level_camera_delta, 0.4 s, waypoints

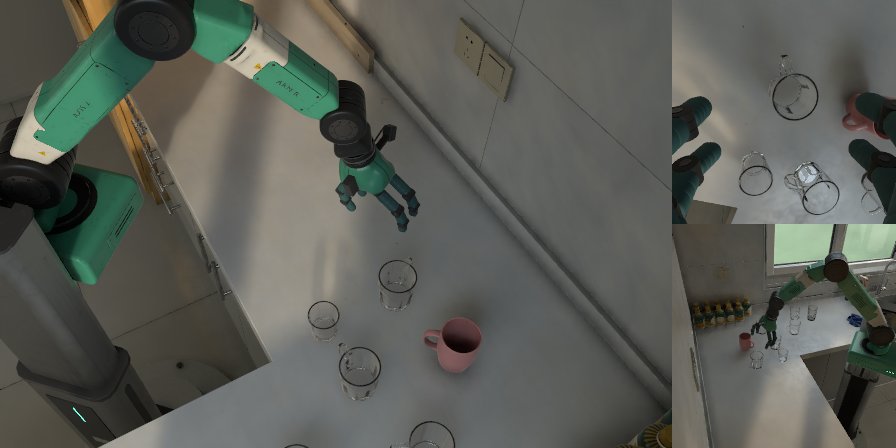R 80 950 729, 28 96 1, 78 -23 -58, 96, tips 18 -56 146, 18 56 147, -18 56 147, -18 -56 147. Camera 1203, 0 81 59, 100 0 0

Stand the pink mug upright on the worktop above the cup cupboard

R549538445525587491501t500500500i500501500m500501500r500499500
